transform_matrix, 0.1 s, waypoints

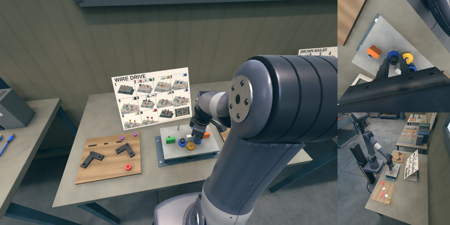R 374 -58 116, 0 0 -100, -84 54 0, 29. Base. Head -10 46. Camera 20 140 677, 69 -12 -72, -17 -99 0
matrix: -0.543 -0.840 0.000 0.374 -0.840 0.543 0.000 -0.058 0.000 0.000 -1.000 0.116; gripper: 0.029
base: 0.000 0.000 0.000
head: -0.170 0.802

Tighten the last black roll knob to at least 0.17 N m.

matrix: 0.326 -0.945 0.000 0.374 -0.945 -0.326 -0.001 -0.057 0.001 0.000 -1.000 0.116
head: -0.176 0.803
